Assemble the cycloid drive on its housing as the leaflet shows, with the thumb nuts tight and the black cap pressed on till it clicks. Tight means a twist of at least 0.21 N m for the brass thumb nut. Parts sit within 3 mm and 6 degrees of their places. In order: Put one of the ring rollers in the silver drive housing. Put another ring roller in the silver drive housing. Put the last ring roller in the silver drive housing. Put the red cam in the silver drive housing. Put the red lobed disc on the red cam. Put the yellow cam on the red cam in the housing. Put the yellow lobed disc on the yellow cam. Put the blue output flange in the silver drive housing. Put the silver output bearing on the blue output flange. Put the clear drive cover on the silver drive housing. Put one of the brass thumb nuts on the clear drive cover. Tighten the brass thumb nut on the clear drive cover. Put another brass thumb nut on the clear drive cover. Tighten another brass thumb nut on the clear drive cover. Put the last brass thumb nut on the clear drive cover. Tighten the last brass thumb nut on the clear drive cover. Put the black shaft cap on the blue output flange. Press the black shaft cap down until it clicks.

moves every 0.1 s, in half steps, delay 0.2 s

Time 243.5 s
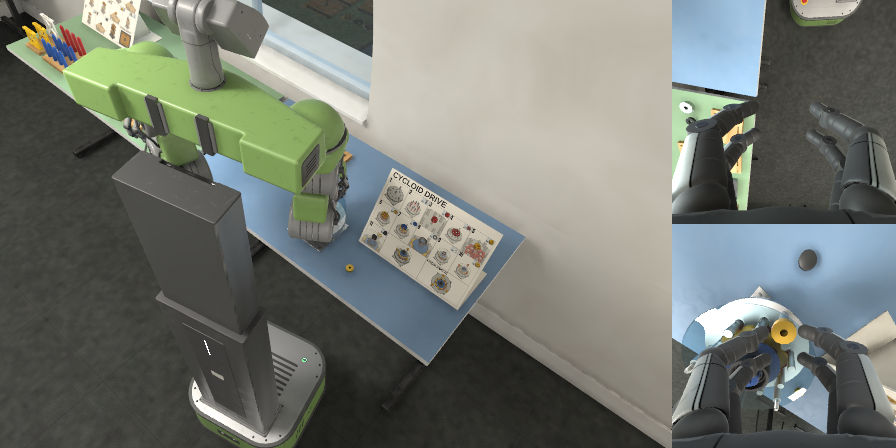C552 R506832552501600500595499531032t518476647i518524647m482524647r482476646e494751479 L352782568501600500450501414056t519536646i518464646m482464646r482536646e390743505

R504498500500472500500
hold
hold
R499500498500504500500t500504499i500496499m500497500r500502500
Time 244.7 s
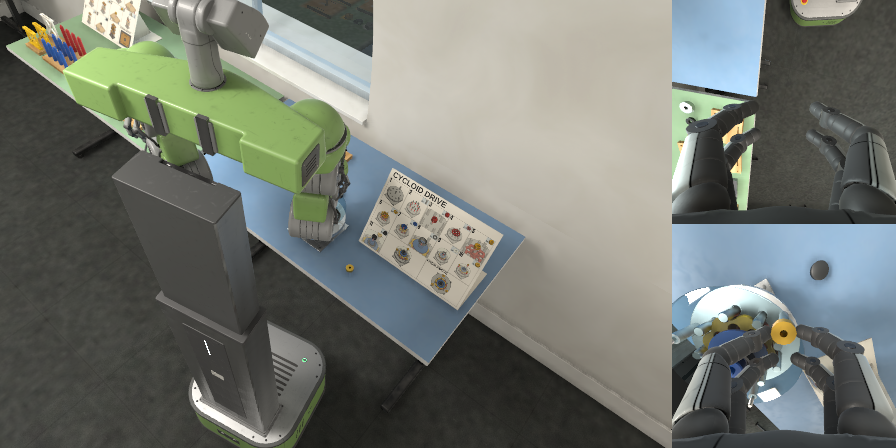C552 R505832551501600499599499513021t518482646i518518646m482507642r482494642e494751479 L352782568501600500450501414056t519536646i518464646m482464646r482536646e390743505

R484500503502616499500t500523490i500468485m500481490r500519490
R486498507500618500500t500522490i500470485m500483491r500517491e495502509
R486498511501618502500t500521491i500471486m500484492r500516491
R489498514500618500500t500520491i500472487m500485492r500515492
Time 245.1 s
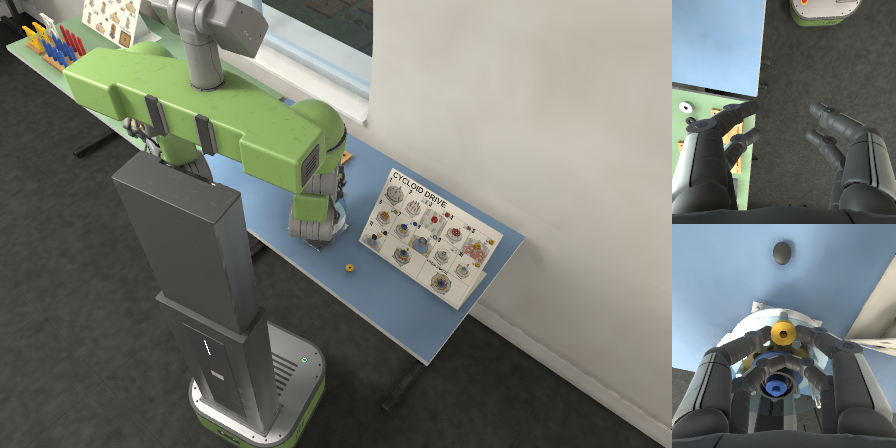C552 R501832551501600499582499442020t518482646i518518646m482506642r482496642e493753479 L352782568501600500450501414056t519536646i518464646m482464646r482536646e390743505

R493496517500620500500t500519492m500485493
R497496517502620499500i500473488m500486493r500513493
R502496517502618499500t501518492m500487493
R505496515502618499500t501518493i500474489m500487494r500512494
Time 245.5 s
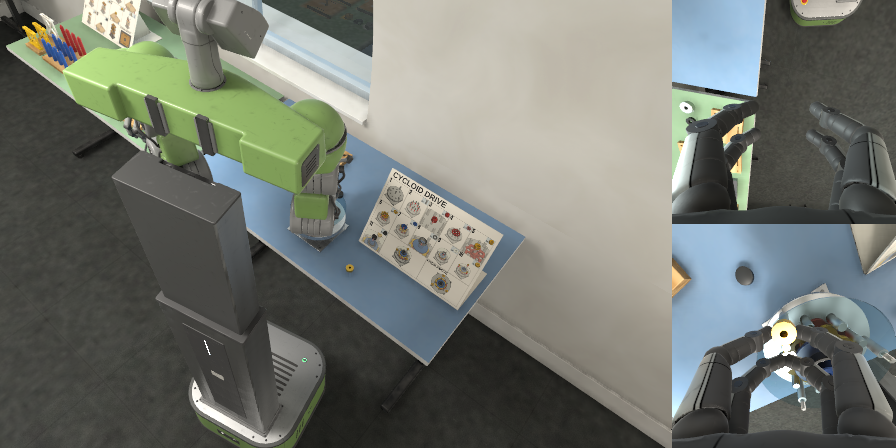C552 R497832556500600499508499400020t518482646i518518646m482506642r482496642e493755481 L352782569501600500450501414056t519536646i518464646m482464646r482536646e390743505

R507496514500618500500t500517493m500488494
R511498513500618500500
R514498511500618500500t500517493i500475489r500511494
R516498506502618499500i500476490m500489495r500510495
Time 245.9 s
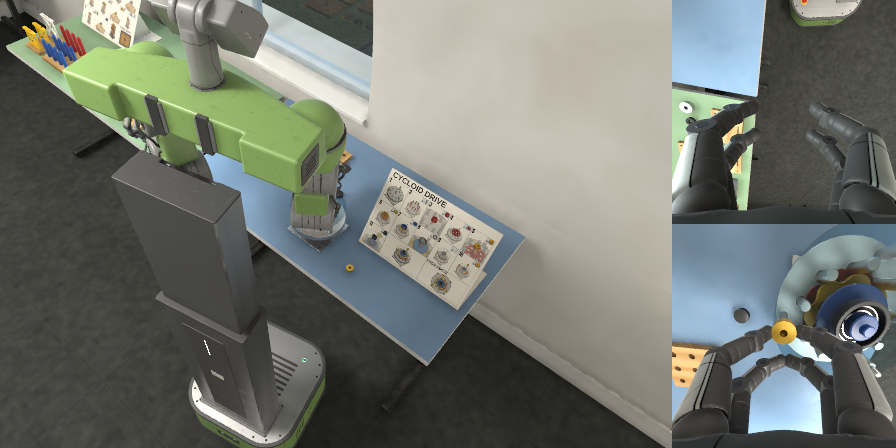C552 R498832561499600499430499429020t518482646i518518646m482506642r482496642e493756485 L352782569501600500450501414056t519536646i518464646m482464646r482536646e390743505

R517498503502618499500t500516494m500490495
R518500496500618500500
R518500491500618500500i500477490
R516498488500618500500i500478491m500490496r500509496
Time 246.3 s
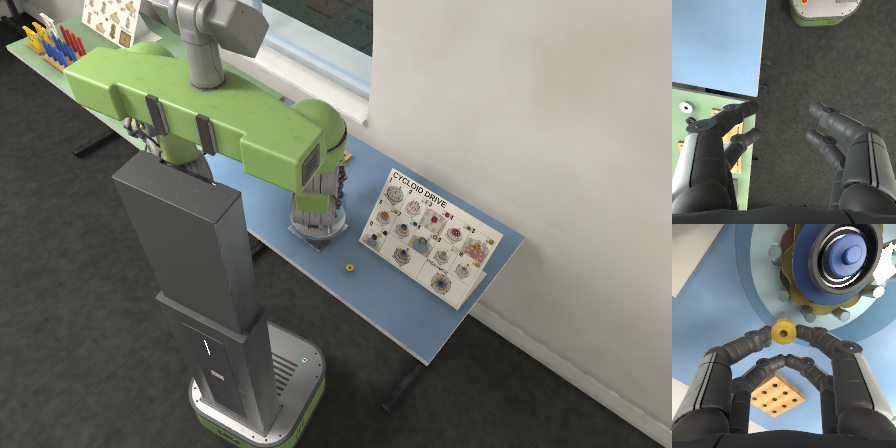C552 R502832563499600500400499507020t518482646i518518646m482507642r482495642e494757486 L352782569501600500450501414056t519536646i518464646m482464646r482536646e390743505

R516498483500618500500t501516494i500479491m500491496
R513498481500618500500t501515494
R508500480500618500500
R505500478500618500500t500514495i500480492m500493497r500507497
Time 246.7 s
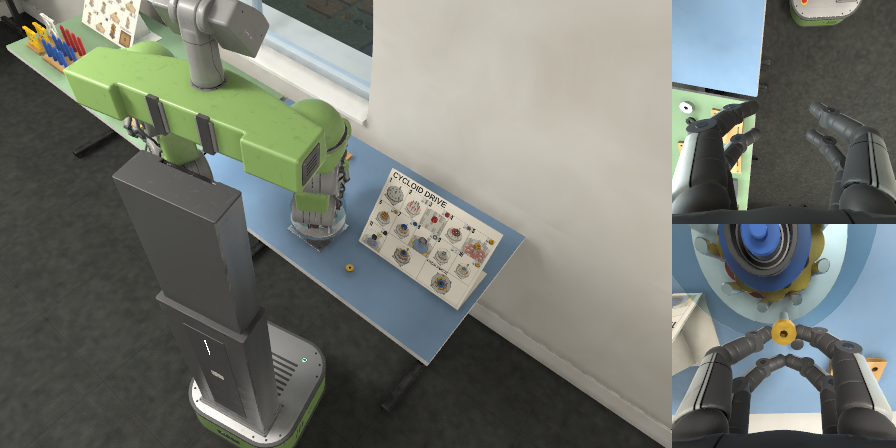C552 R508832561500600501450499587020t518482646i518518647m482507643r482495642e495759483 L352782569501600500450501414056t519536646i518464646m482464646r482536646e390743505

R502498477501618502500
R499500479501618502500t500513495
R493500481498610501500i500481492m500494497r500506497
R494500487498570501500t500512495i500481493
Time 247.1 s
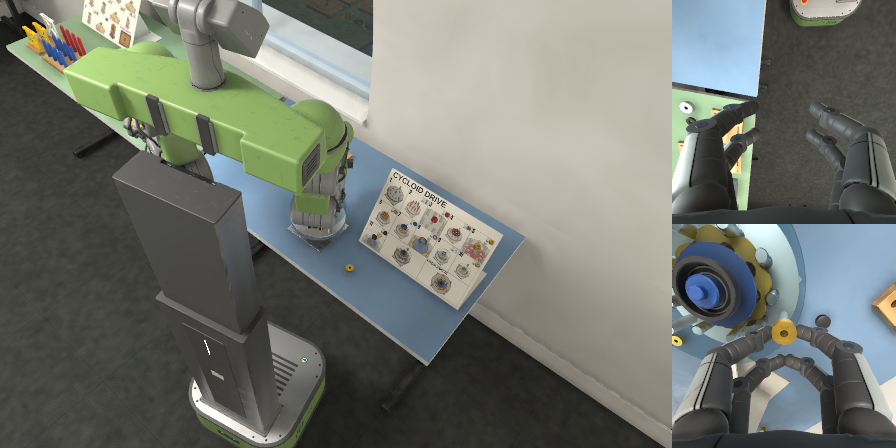C552 R509832556501600501533499594021t518482647i518519647m482507643r482495643e495762480 L352782568501600500450501414056t519536646i518464646m482464646r482536646e390743505

R497500495500526500500i500482493m500495497r500505497
R499498498500504500500
R499498498m500495498
R501500497500498500500t501509496i500486495m500496498r500504498
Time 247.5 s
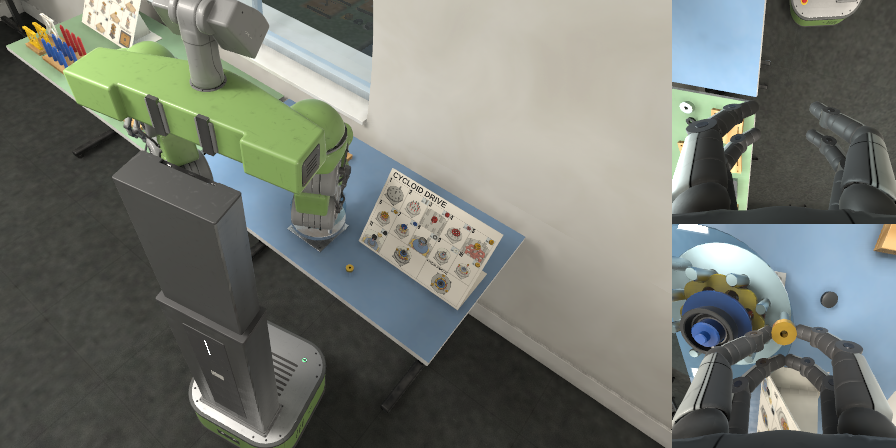C552 R509832555501600500553499585021t518482647i518519647m482507642r482495642e495763479 L352782568501600500450501414056t519536646i518464646m482464646r482536646e390743505

R502500499500486500500t500503499i500495499m500498500r500501500
R501498502500468500500t500499500i500501500m500501500r500499500
R503498507501432502500t500499500i500501500r500499500
R505500515501398502500t500498500i500501500m500502500r500498500
R502498519500382500500t500498500i500501500m500503500r500498500
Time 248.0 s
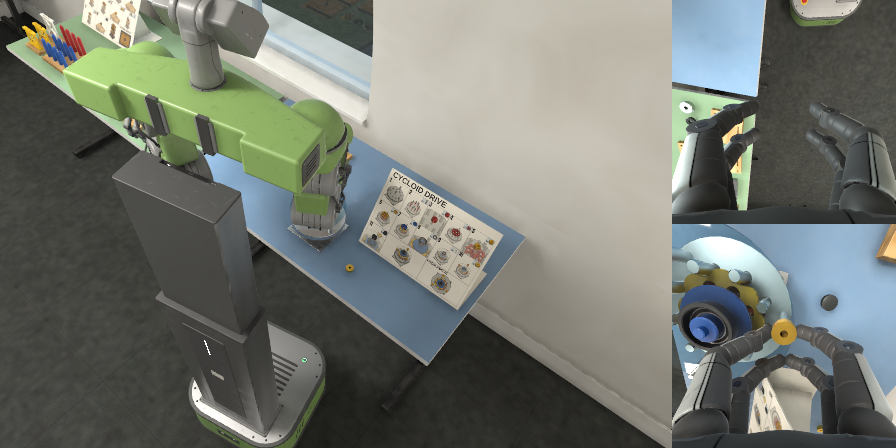C552 R509832556501600500537499593024t518481647i518521647m482508643r482494643e495762480 L352782568501600500450501414056t519536646i518464646m482464646r482536646e390743505

R499498516502378499500t500495500i500505499m500508501r500492501
R494498514500380500500t500495499i500504499m500511502r500488502e500480518
R488496512500380500500t500497500i500502500m500510503r500488503e498478519
R486496511500378500500t500501500m500508502r500491502
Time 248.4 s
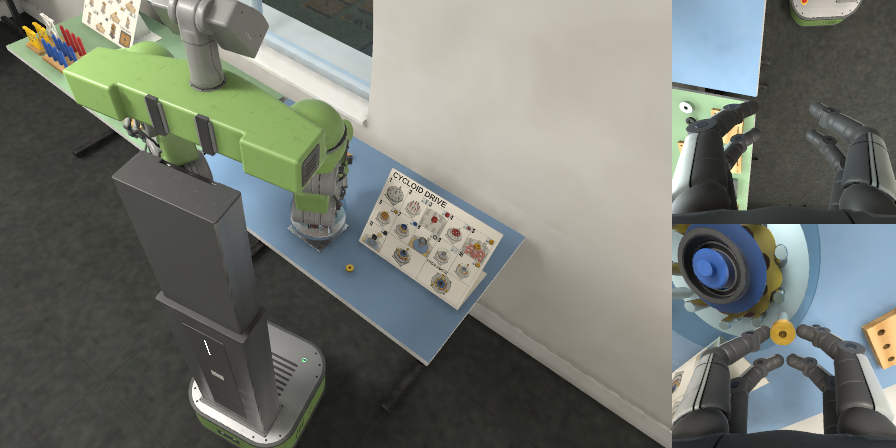C552 R508832561500600501454499589031t518477647i518524647m482513643r482489643e495759484 L352782569501600500450501414056t519536646i518464646m482464646r482536646e390743505

R483498506500378500500i500499500r500494501
R481498502501378502500m500503501r500496501
R481498498501380502500r500498501
R482498495502380499500
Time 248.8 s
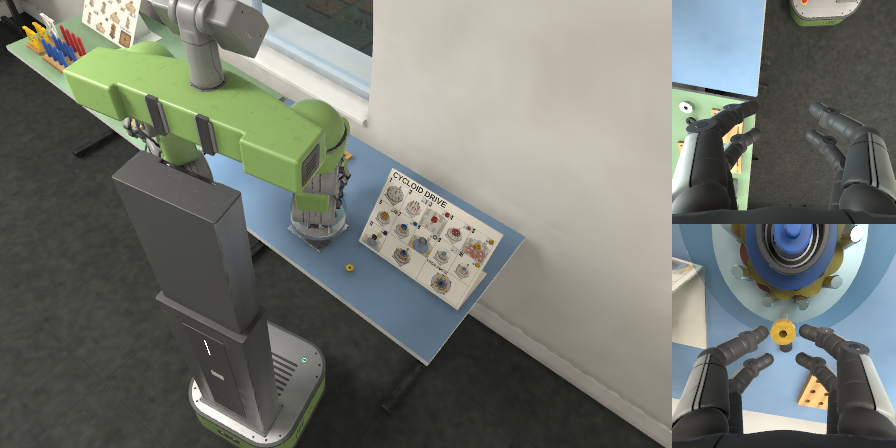C552 R503832563499600500402499520033t518476647i518525647m482523646r482478646e494756486 L352782568501600500450501414056t519536646i518464646m482464646r482536646e390743505

R482498491502378499500
R484500485500378500500
R488498484500380500500
R490500480500380500500e497490488
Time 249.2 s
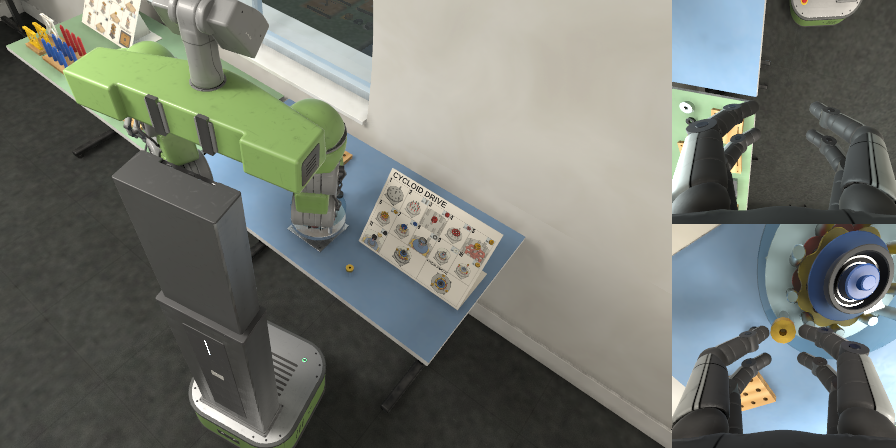C552 R498832561499600500423499437032t518476647i518524647m482524647r482476647e493756484 L352782569501600500450501414056t519536646i518464646m482464646r482536646e390743505

R494500478500380500500
R499500476500378500500
R504500476500378500500
R509498478500378500500
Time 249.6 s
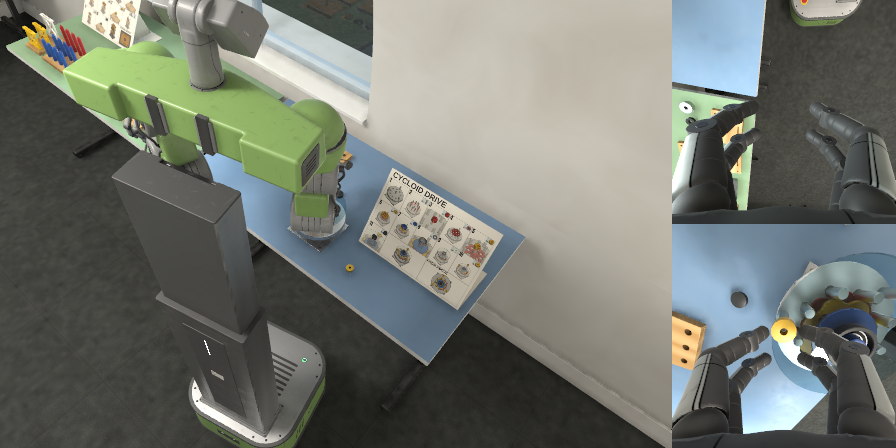C552 R497832556500600499500499400032t518476647i518524647m482524647r482476647e492755481 L352782568501600500450501414056t519536646i518464646m482464646r482536646e390743505

R514500482500380500500
R515500486500380500500
R517500490500380500500
R520498495500378500500
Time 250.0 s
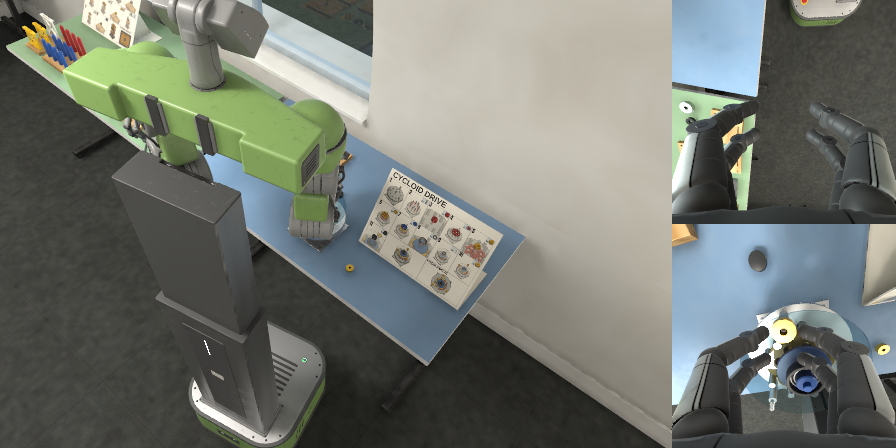C552 R501832551501600500584499446032t518476647i518524647m482524647r482476647e493754478 L352782568501600500450501414056t519536646i518464646m482464646r482536646e390743505

R521500497500378500500e507480510
R521500501500378500500
R519500502500388500500
R512498503500428500500
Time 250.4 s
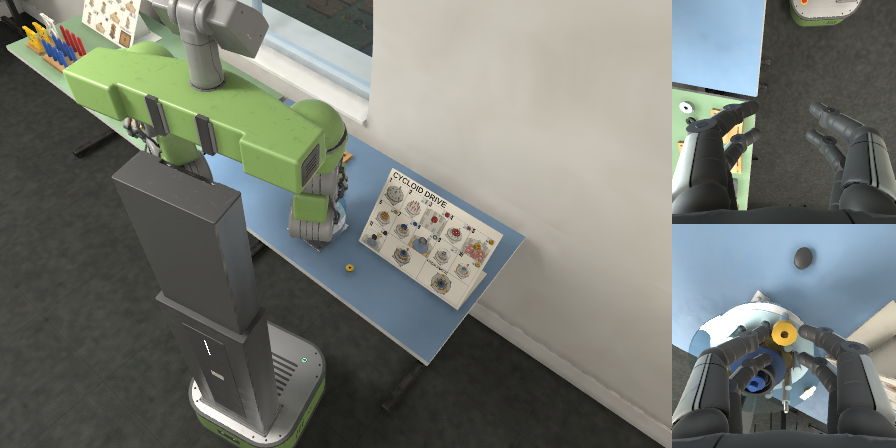C552 R506832552501600500598499521032t518476647i518524647m482524647r482476647e494750479 L352782569501600500450501414056t519536646i518464646m482464646r482536646e390743505

hold
R501498497500496500500
hold
hold
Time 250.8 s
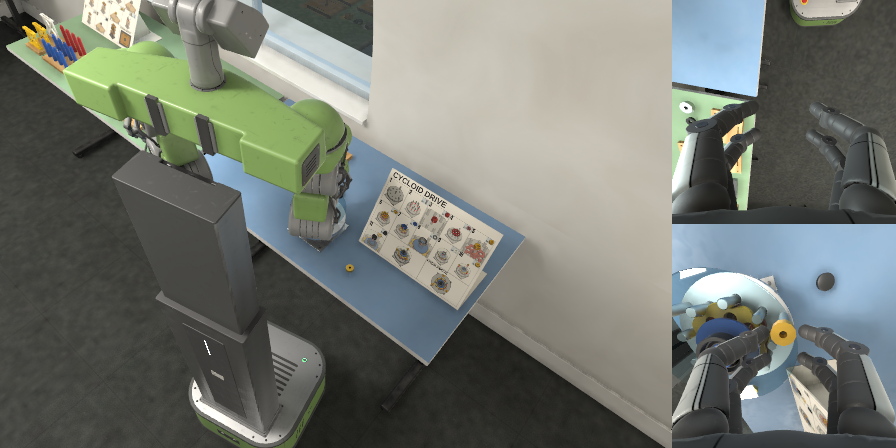C552 R508832553501600500580499560032t518476647i518524647m482524647r482476647e495749480 L352782569501600500450501414056t519536646i518464646m482464646r482536646e390743505

R499500498500502500500t500503500i500497500m500497500r500503500
R499500498500506500500t500505500i500495500m500495500r500505500
R499498498500510500500i500495500m500495500r500505500
R498498496502514499500t500505500i500495500m500495500r500505500
R497498495502530499500t501500500i500500499m500495500r500505500
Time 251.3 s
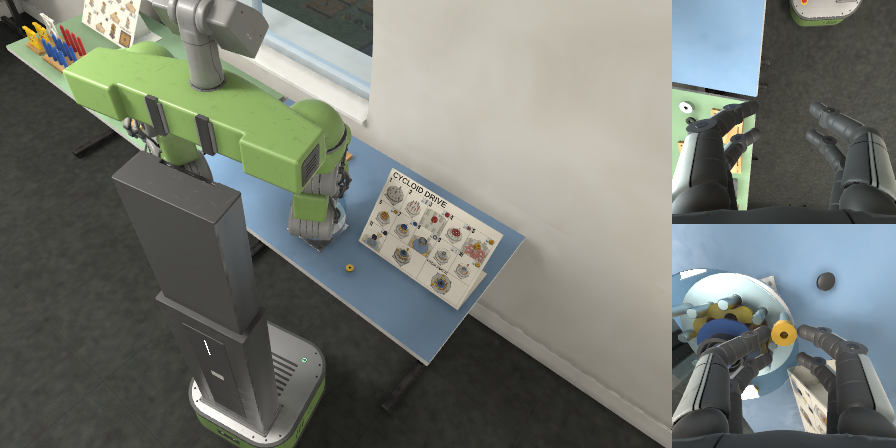C552 R508832553501600500583499556025t518480647i518521647m482520647r482480647e495749481 L352782568501600500450501414056t519536646i518464646m482464646r482536646e390743505

R495498494500550500500t500505498i500493498m500494498r500506498
R488500494500578500500t500514494i500479492m500482492r500518492
R485500496500602500500t500523489i500469485m500473485r500528485
R483500497500614500500t500523489i500468484m500476487
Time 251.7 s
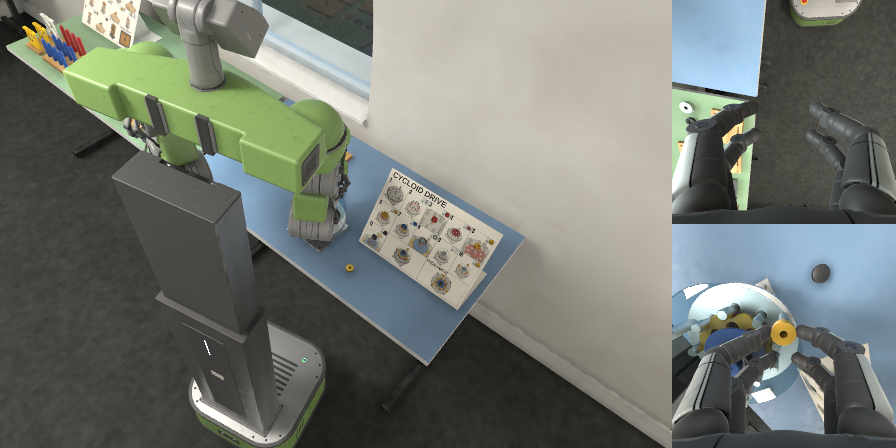C552 R506832552501600500597499523021t518481646i518519646m482511644r482489644e494751479 L352782568501600500450501414056t519536646i518464646m482464646r482536646e390743505

R482500500500618500500m500482491
R482498504500618500500t500522490i500470485m500483491r500517491
R486498507502618499500t501521491i500470486m500484492r500516492
R490498511502618499500i500471486
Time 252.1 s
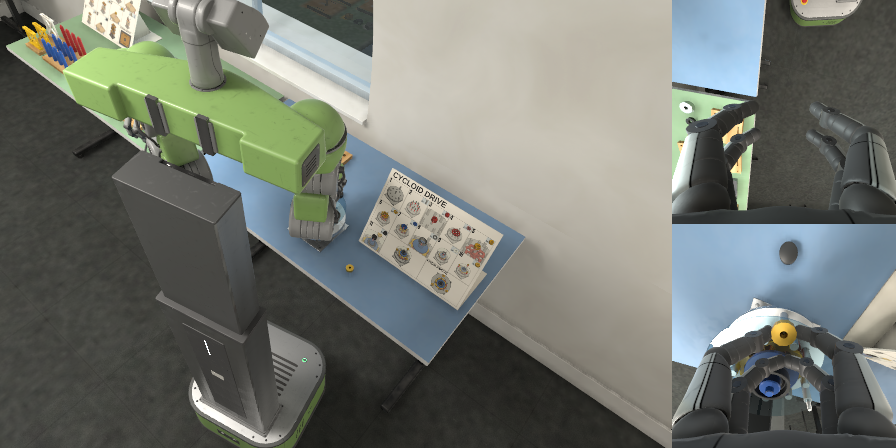C552 R501832551501600499587498451020t518483646i518518646m482505642r482495641e493754479 L352782569501600500450501414056t519536646i518464646m482464646r482536646e390743505

R494496514501618502500t500520492i500471487m500485492r500515492
R496496515501618502500i500472487
R501498515500618500500t500519492i500473488m500486493r500514493
R505498515500618500500i500474488m500487493r500513493
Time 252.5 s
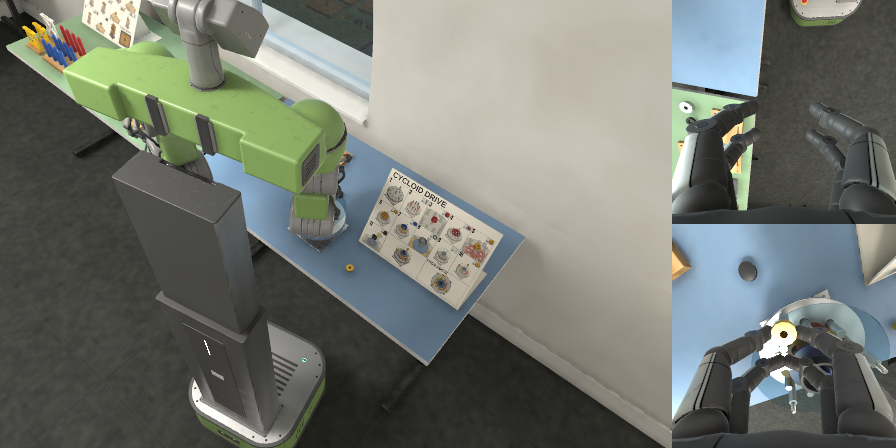C552 R498832555500600499520499402020t518482646i518518646m482505642r482495642e493755481 L352782568501600500450501414056t519536646i518464646m482464646r482536646e390743505

R509496514502618499500t500518492i500475489m500488494r500512494
R511496513502618499500t500517493i500476490m500489495r500511495
R514498511500618500500
R517498507500618500500i500477490m500490495r500510495
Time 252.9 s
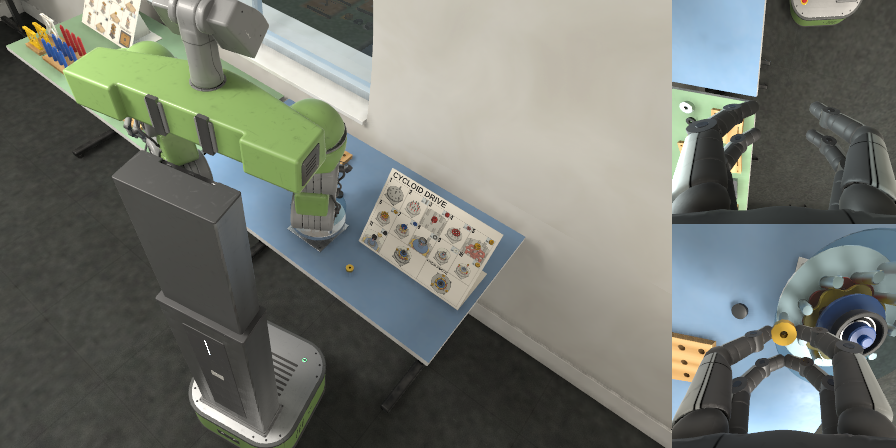C552 R498832560499600499438499422020t518482646i518518646m482505642r482495642e493756484 L352782569501600500450501414056t519536646i518464646m482464646r482536646e390743505

R517498503500618500500t500516493
R517498498500618500500
R517498494500618500500
R518498491500618500500t501516494i500478491
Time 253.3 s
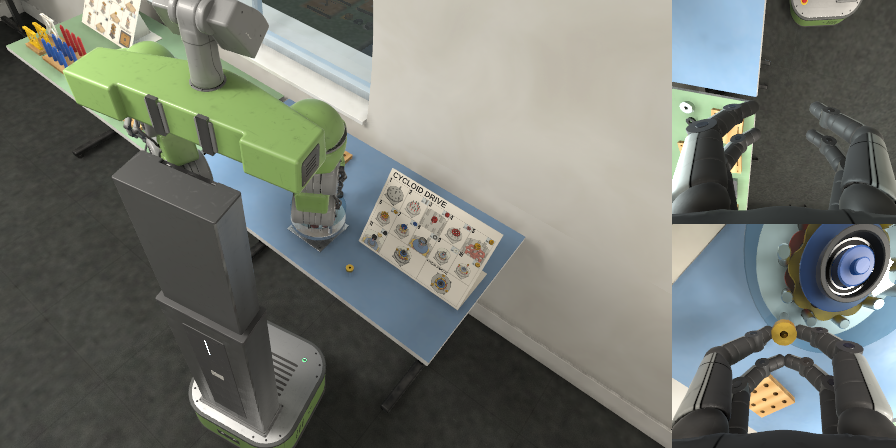C552 R502832563499600500400499507020t518482646i518518646m482506642r482494642e494757486 L352782569501600500450501414056t519536646i518464646m482464646r482536646e390743505

R516498488500618500500
R513498485500618500500
R507500483500618500500m500491495r500509495
R505500482500618500500
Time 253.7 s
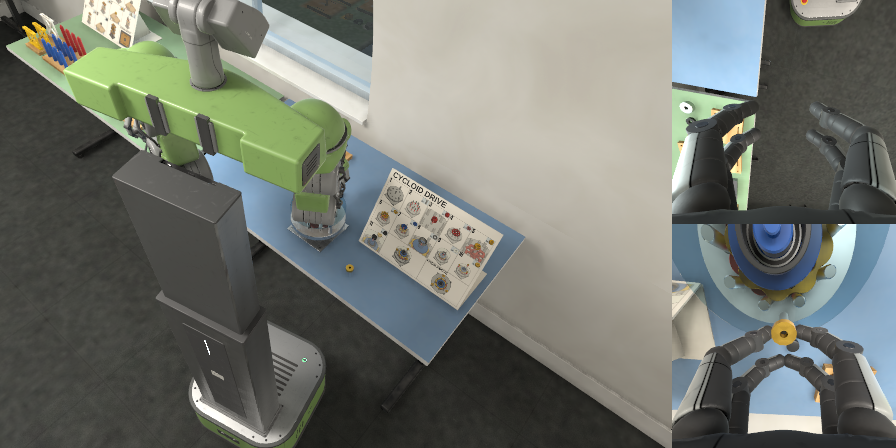C552 R507832562499600501432499574020t518482646i518518646m482506642r482494642e495759484 L352782569501600500450501414056t519536646i518464646m482464646r482536646e390743505

R501500479500618500500t500516494i500479492m500492496r500509496
R497500479500618500500
R493498481500610500500
R494498487500570500500
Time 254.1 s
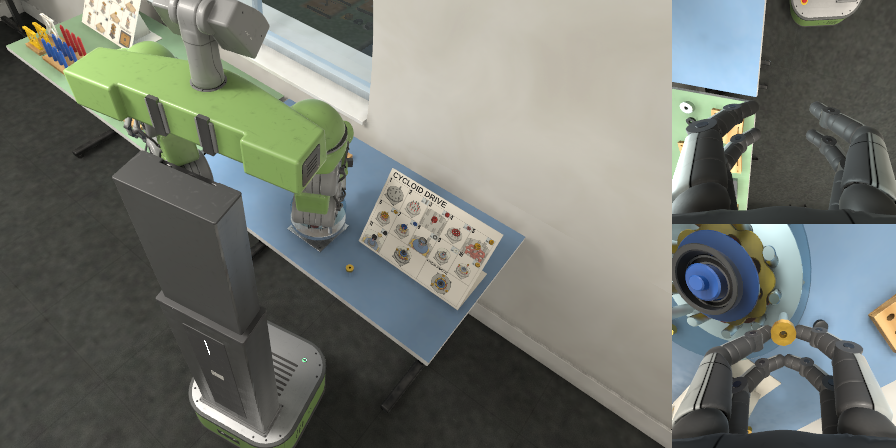C552 R509832558500600501512499599020t518482647i518518646m482506642r482494642e495762480 L352782568501600500450501414056t519536646i518464646m482464646r482536646e390743505

Rt500515494i500480492r500508496
Rt500514494m500493497r500507497
hold
Rt500510496i500485495m500495498r500505498
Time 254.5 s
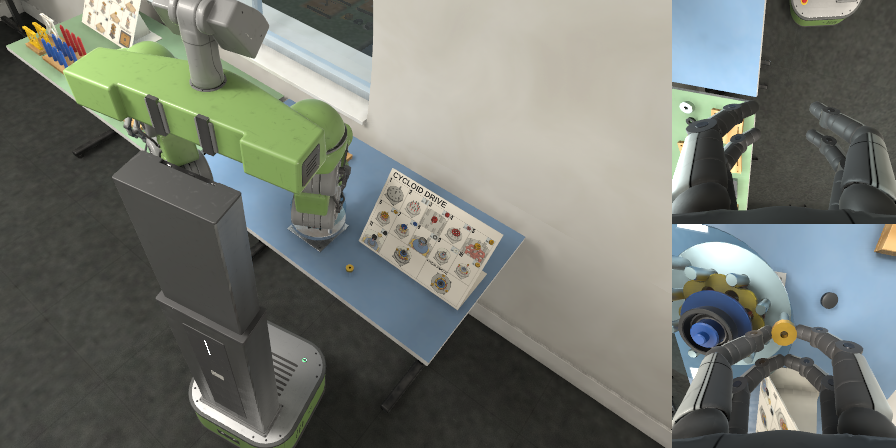C552 R509832555501600501552499586020t518482647i518519646m482506642r482494642e495763479 L352782568501600500450501414056t519536646i518464646m482464646r482536646e390743505

R500498500500486500500t500504499i500495499m500498499r500502499
R503498501500468500500t500499500i500501500m500500499r500499500
R503498507500434500500t500499500i500501500m500501500r500499500
R503498512500402500500t500498500i500501500m500502500r500498500
R502498514500388500500t500498500i500501500m500502500r500498500e502480519
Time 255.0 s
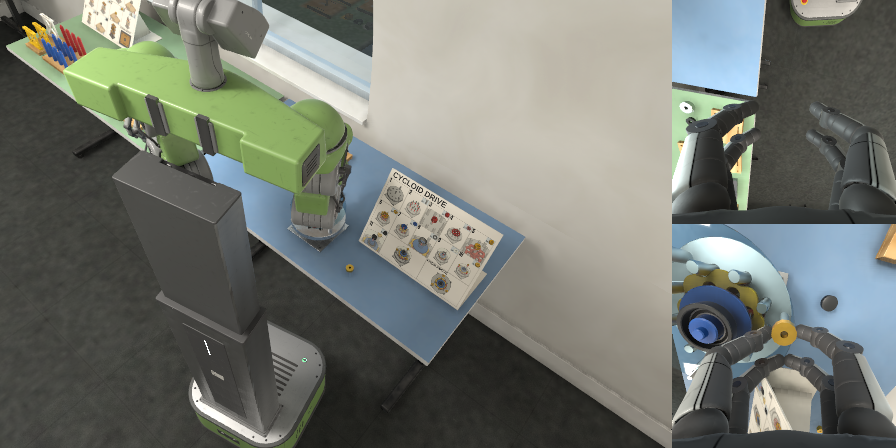C552 R509832556501600501537499593024t518481647i518521647m482507642r482493643e495763480 L352782568501600500450501414056t519536646i518464646m482464646r482536646e390743505

R498498514500386500500t500495499i500504499m500508501r500492501
R493498512500386500500m500512502r500488502
R491498513500386500500t500498500i500502500m500512503r500488503
R489500510500388500500r500491502
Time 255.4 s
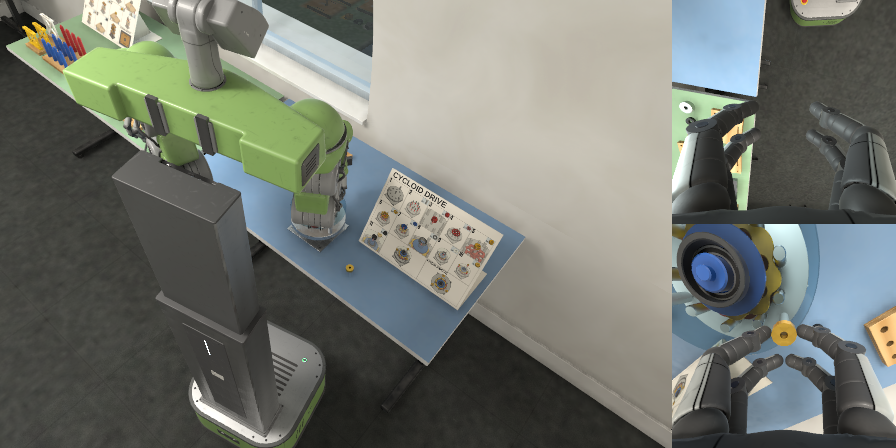C552 R508832561500600501458499591031t518477646i518523647m482512643r482488643e495759483 L352782569501600500450501414056t519536646i518464646m482464646r482536646e390743505

R486498507501386502500i500499500m500505502
R484498503501386502500r500497501
R485498501500386500500m500502501
R485500496500386500500
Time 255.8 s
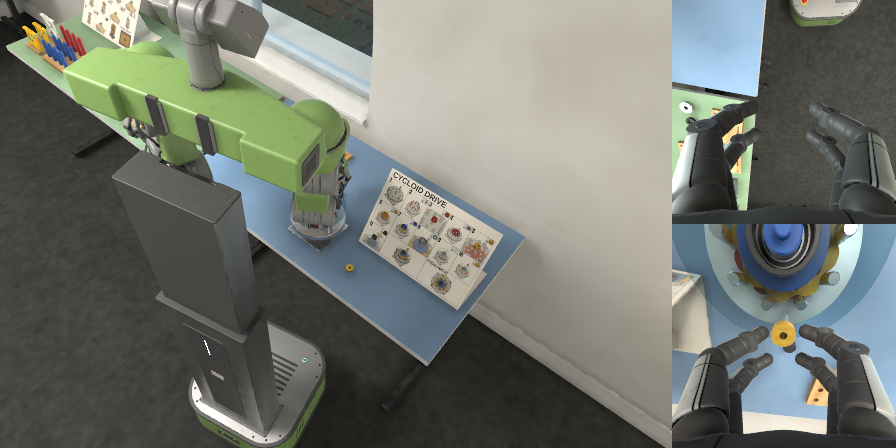C552 R504832563499600500405499530033t518476647i518524647m482522646r482477646e495757485 L352782569501600500450501414056t519536646i518464646m482464646r482536646e390743505

R486498494500388500500
R484498490500388500500e494490496
R487500486500386500500e494490492
R490500483500386500500e497494488
